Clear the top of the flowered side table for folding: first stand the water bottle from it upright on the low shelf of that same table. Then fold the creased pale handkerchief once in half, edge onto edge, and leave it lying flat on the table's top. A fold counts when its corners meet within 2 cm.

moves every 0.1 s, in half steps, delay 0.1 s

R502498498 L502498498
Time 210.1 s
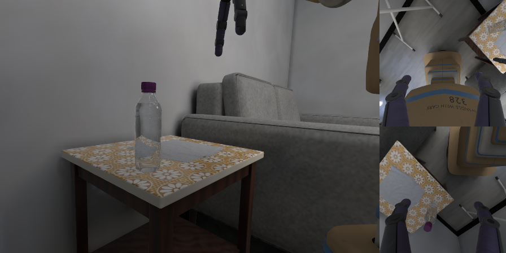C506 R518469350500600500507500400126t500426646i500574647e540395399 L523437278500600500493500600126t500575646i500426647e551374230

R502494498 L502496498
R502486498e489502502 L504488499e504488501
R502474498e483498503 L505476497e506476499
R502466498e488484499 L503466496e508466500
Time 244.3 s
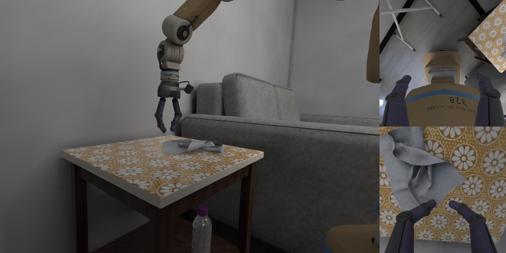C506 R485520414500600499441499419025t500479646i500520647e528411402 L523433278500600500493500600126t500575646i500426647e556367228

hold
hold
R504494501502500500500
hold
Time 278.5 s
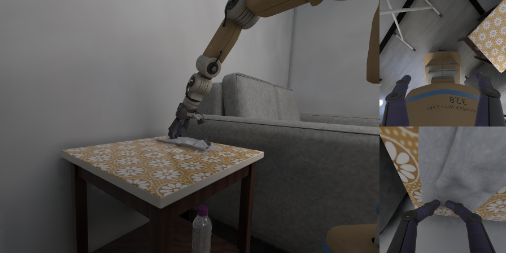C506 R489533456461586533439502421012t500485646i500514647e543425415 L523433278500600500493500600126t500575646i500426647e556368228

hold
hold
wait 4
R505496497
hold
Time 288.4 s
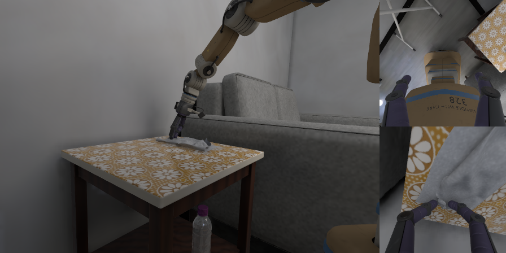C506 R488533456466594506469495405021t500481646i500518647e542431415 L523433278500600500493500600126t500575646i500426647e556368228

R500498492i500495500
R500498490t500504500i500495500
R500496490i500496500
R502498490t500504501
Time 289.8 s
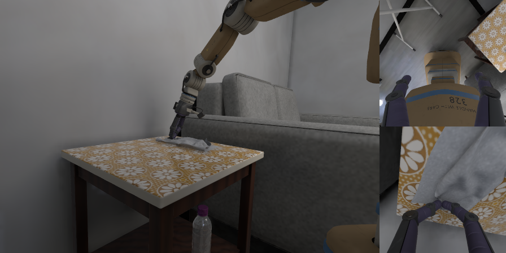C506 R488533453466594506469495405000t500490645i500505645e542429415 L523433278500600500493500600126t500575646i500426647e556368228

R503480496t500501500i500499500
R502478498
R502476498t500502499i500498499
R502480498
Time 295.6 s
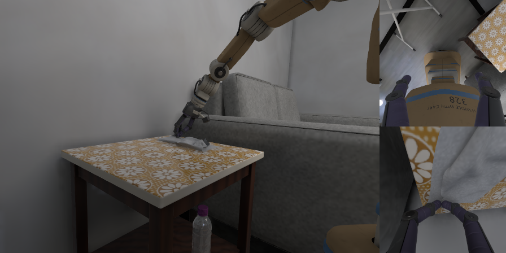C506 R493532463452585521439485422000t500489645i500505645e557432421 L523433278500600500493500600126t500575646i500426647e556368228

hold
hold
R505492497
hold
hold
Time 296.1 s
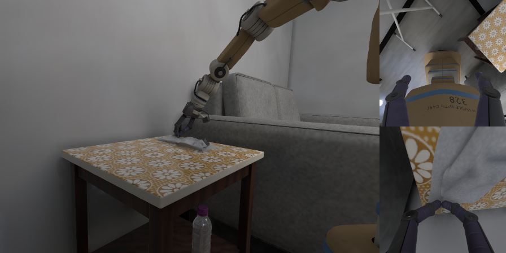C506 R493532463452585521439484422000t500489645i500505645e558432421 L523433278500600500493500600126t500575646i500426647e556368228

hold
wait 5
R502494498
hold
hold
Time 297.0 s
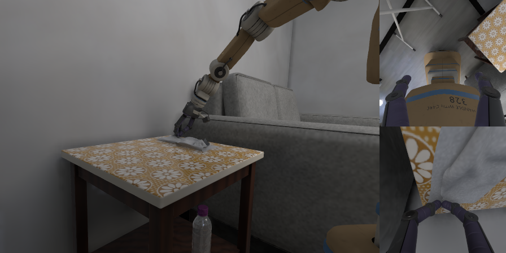C506 R493532463452585521439485422000t500489645i500505645e557432421 L523433278500600500493500600126t500575646i500426647e556368228

R505494497
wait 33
R503494496
hold
R502496498
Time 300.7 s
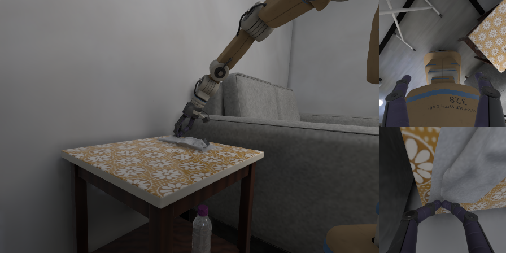C506 R493532463452585521439485422000t500489645i500505645e557432421 L523433278500600500493500600126t500575646i500426647e556368228

hold
hold
R500494498
hold
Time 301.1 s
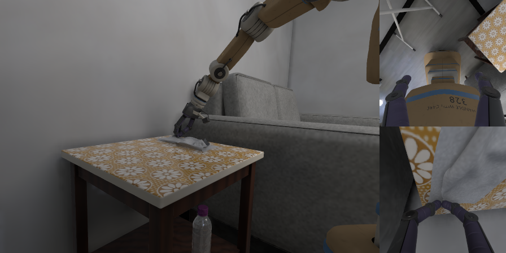C506 R492533463452585521439484422000t500489645i500505645e557433421 L523433278500600500493500600126t500575646i500426647e556368228

hold
hold
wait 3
R503496496
hold
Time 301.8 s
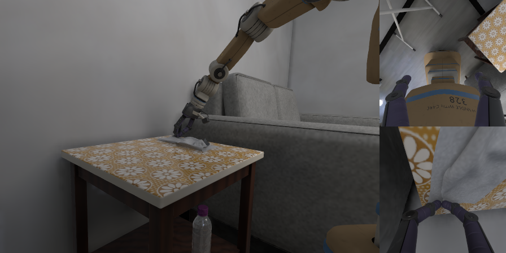C506 R492533463452585521439484422000t500489645i500505645e556433420 L523433278500600500493500600126t500575646i500426647e556368228

R502496498
hold
hold
Rt500502500
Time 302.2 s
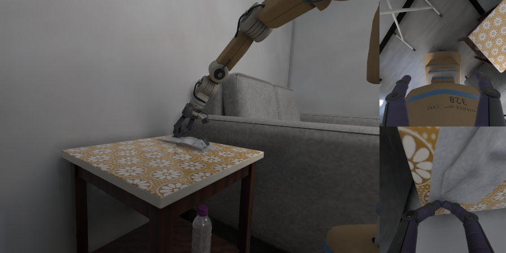C506 R492533463452585521439485422000t500490645i500506645e556433420 L523433278500600500493500600126t500575646i500426647e556368228

hold
R504494499
R506494501
R508494502
R510496502
R509496504t500501500i500498500
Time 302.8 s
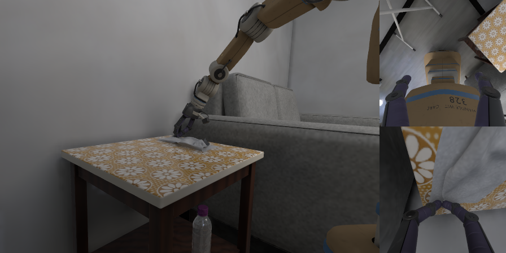C506 R493533464452585521439484422000t500490645i500506645e556433420 L523433278501600500493500600126t500575646i500426647e556368228

R509496504
Ri500498500
Rt500499500
Ri500498499
Ri500498500
Rt500499501i500499500
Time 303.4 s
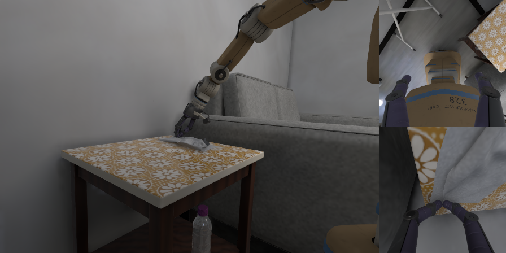C506 R493533465452585521439484422000t500491645i500508647e557434420 L523433278500600500493500600126t500575646i500426647e556368228

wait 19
R506496499
R508496502
R510496502
R511496504
R511496504
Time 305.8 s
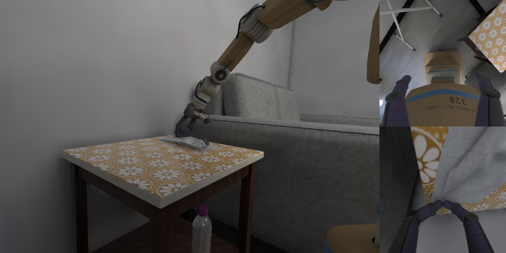C506 R494533466452585521439484422000t500492645i500508647e557434421 L523433278500600500493500600126t500575646i500426647e556368228

R511496504
R511496504
hold
hold
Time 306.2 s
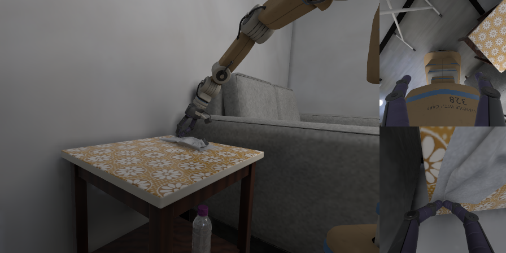C506 R495533467452585521439484422000t500492645i500508647e557434421 L523433278500600500493500600126t500575646i500426647e556368228

hold
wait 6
R505496495
R502496492
R501496488
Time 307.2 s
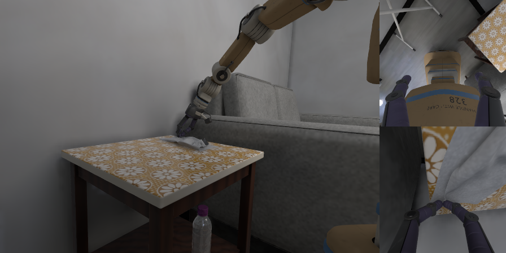C506 R495533467452585521439485422000t500492645i500508647e558434421 L523433278500600500493500600126t500575646i500426647e556368228

R497496483
R496496481
R494496480
R496494479498500500500
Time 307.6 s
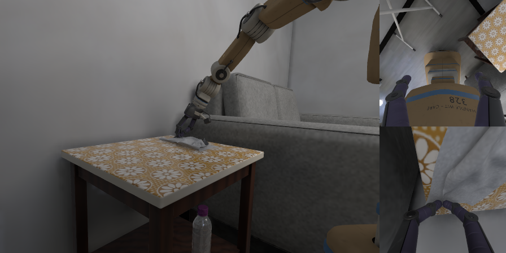C506 R494533465452585521439485422000t500491645i500507647e558434421 L523433278500600500493500600126t500575646i500426647e556368228

R496494479
R494494480
R495494483
R497494485
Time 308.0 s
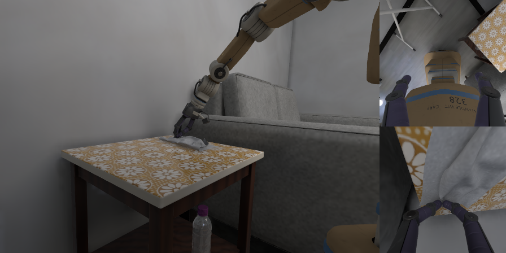C506 R492533461452585521439485422000t500490646i500507647e557433421 L523433278500600500493500600126t500575646i500426647e556368228

hold
hold
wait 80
R506486501t500501500i500497499
R507482504t500504499i500494498
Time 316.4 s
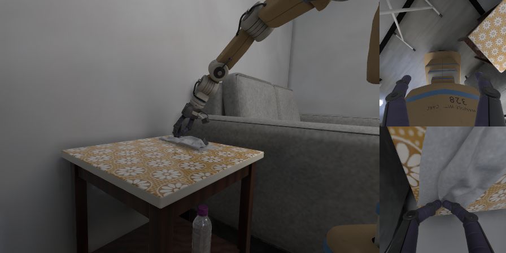C506 R492533461452586520439485422000t500490646i500507647e558432421 L523433278500600500493500600126t500575646i500426647e556368228

R510480510502500500500
R513484515504500499500t500503499i500495498
R513490517506500499500
R515496517
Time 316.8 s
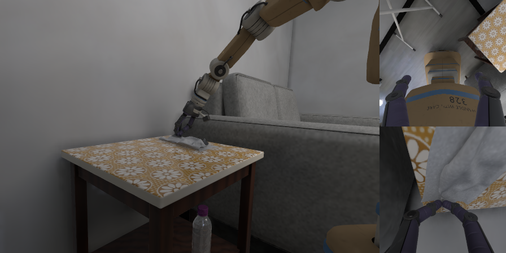C506 R494531464453585522439486422000t500491646i500506647e558431421 L523433278500600500493500600126t500575646i500426647e556368228

R513500515
R512502511502500500500
hold
hold
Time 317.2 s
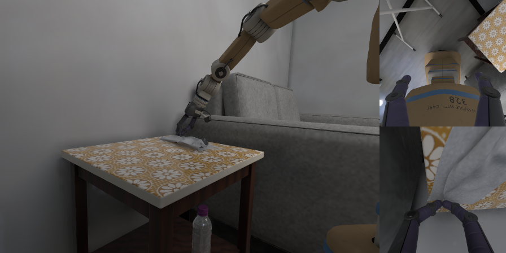C506 R495532467453585523439487422000t500491646i500506647e559434421 L523433278500600500493500600126t500575646i500426647e556368228

hold
hold
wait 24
R506492499502500498500
R510492502504502499500t500501499i500498498
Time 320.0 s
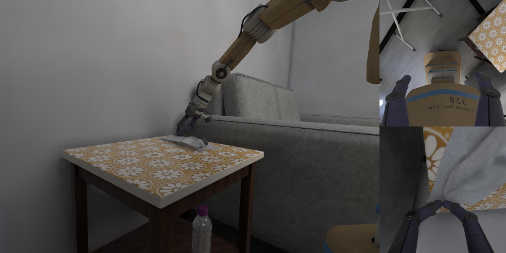C506 R496532468453585524439488422000t500491646i500506647e559433421 L523433278500600500493500600126t500575646i500426647e556368228

R512492502505502497500t500496500i500505500
R510492502505502497500t500493500i500510500
R510492502504502499500t500493501i500510501
R510490502504502499500t500495500
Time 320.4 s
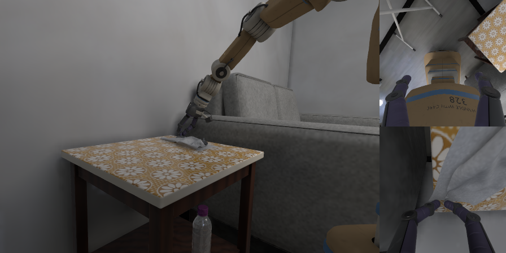C506 R497532469455585527437492422013t500484646i500514647e559432421 L523433278500600500493500600126t500575646i500426647e556368228

R508482500t500498500i500503500
R507470495
R505460487501500496500
R501454478498498491500
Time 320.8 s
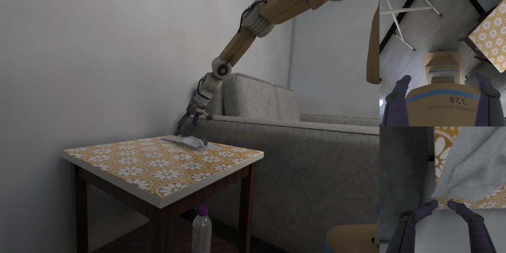C506 R498529469455585529437493423017t500483646i500517647e558429421 L523433278501600500493500600126t500575646i500426647e556368228

R495460464497498485500
R491470457495498483500
R489476457495498483500
R489480465497498487500
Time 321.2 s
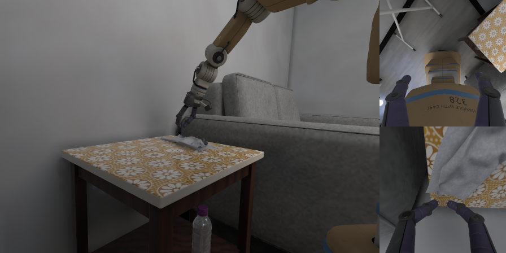C506 R496522461465590526437499422018t500483646i500517647e552417417 L523433278501600500493500600126t500575646i500426647e556368228

R494488478498498491500
hold
R502494498
hold
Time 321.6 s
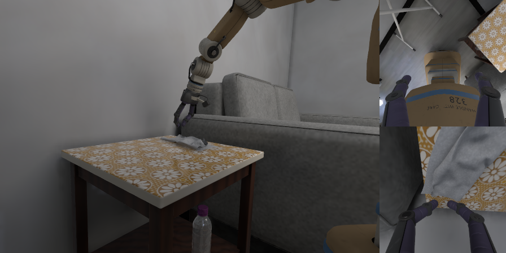C506 R495521458469592525438500421018t500483646i500517647e550416416 L523433278500600500493500600126t500575646i500426647e556368228

R505494497t500494500i500506500
R513490484498500498500t500482500i500518500
R527486471497500495500t500480500i500520500
R538480457493502492500
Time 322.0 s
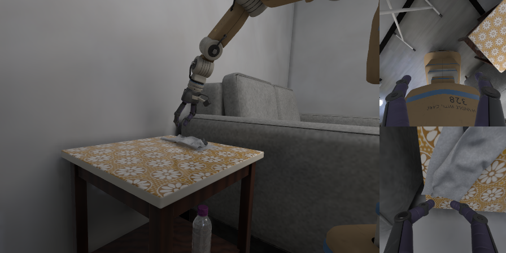C506 R497519455470592524438500421047t500467646i500531647e551413416 L523433278501600500493500600126t500575646i500426647e556368228

R548478449490502490500
R553482442490502488500
R556486436488502487500e503460484
R557494434488504487500e501468486
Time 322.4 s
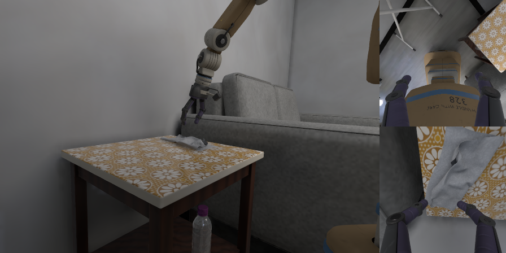C506 R508516443478596518437500423060t500461646i500538647e554404413 L523433278501600500493500600126t500575646i500426647e556368228

R554502436490504488500
R550506439490502488500
R547506442490502488500
R538506453492502490500
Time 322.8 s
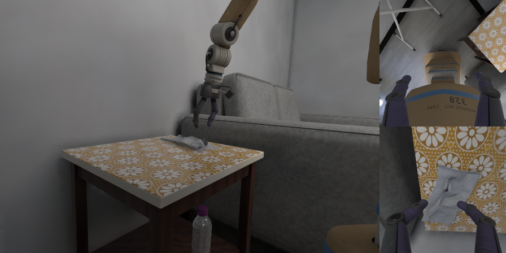C506 R519518431486598512435500424060t500461646i500538647e555400412 L523433278501600500493500600126t500575646i500426647e556368228

R528504465
R516500481496500497500
R508498493
hold
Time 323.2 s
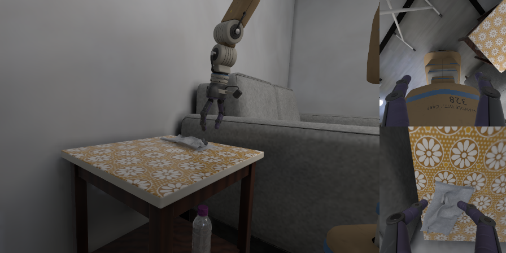C506 R522519426489599510435500424060t500461646i500538647e556399412 L523433278500600500493500600126t500575646i500426647e556368228

hold
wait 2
R500498500
hold
R500498500
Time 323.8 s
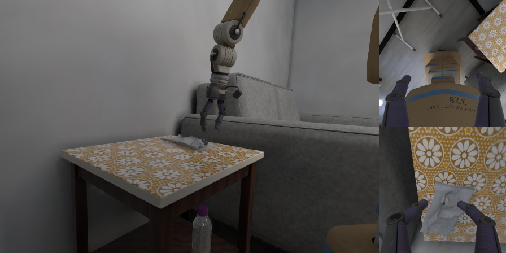C506 R522519426489599509435500424060t500461646i500538647e555399412 L523433278500600500493500600126t500575646i500426647e556368228

hold
hold
R495502493498504498500t500505500i500495500
R488508487495506495500t500512500i500488500
R483512482493508492500t500512500i500488500
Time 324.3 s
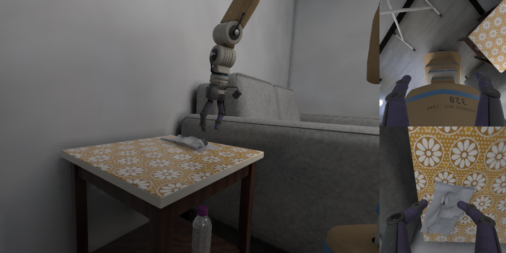C506 R521520426490599509433500425055t500464646i500535647e554401412 L523433278500600500493500600126t500575646i500426647e556368228

R482512480493508492500t500512500i500488500
R480514479491510492500t500513500i500488500
R479514481491510492500t500513500i500488500
R483518482493508492500t500503500i500494500
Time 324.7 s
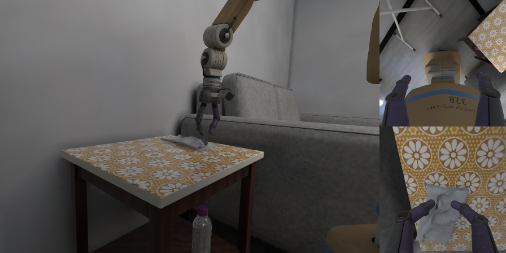C506 R517524422497600503429500430023t500481646i500520647e549407413 L523433278500600500493500600126t500575646i500426647e556368228

R485520485495506495500t500507497i500489496
R488522489t500504500i500495500
R491522494498502500500t500508497i500490496
R495520497t500514494i500480491
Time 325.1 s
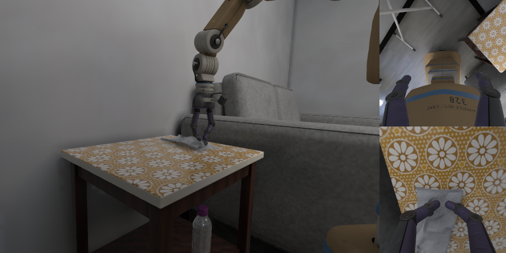C506 R514529419500600500426500433006t500489645i500511645e545412413 L523433278500600500493500600126t500575646i500426647e556368228

R496516497t500502499i500497499
Rt500500501i500499501
Rt500496502i500504502
R502496498t500497502i500505503
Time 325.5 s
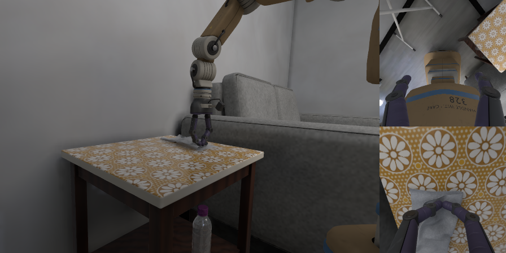C506 R513532419500600500426500433000t500491644i500506644e544414413 L523433278500600500493500600126t500575646i500426647e556368228

hold
Ri500503501
Ri500501500
hold
R502498498
hold
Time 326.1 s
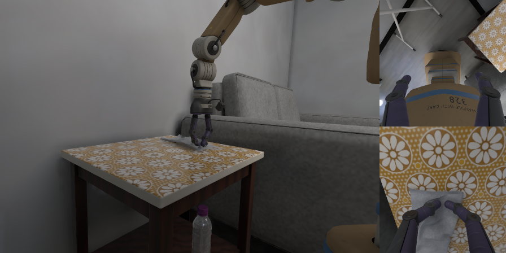C506 R513532419500600500426500433006t500489646i500511646e544415413 L523433278500600500493500600126t500575646i500426647e556368228

R502500498
hold
hold
hold
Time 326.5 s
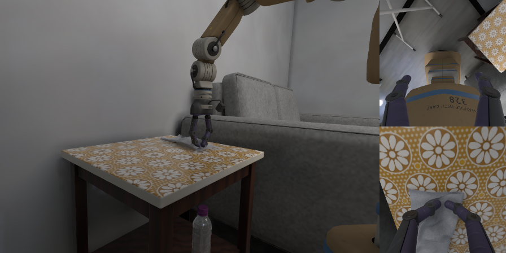C506 R513533419500600500426500433006t500489646i500511646e544415413 L523433278500600500493500600126t500575646i500426647e556368228

R502498498
hold
R500498500
R500498500
R502498498
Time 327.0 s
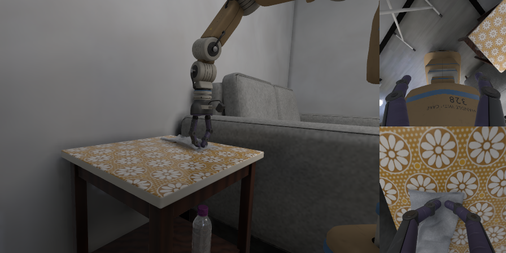C506 R513533419500600500426500433006t500489646i500511646e543415413 L523433278500600500493500600126t500575646i500426647e556368228

R502498498t500499500
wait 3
R505498497
R509498494500498500500
R514498491500496500500
R519498486500494500500t500499501
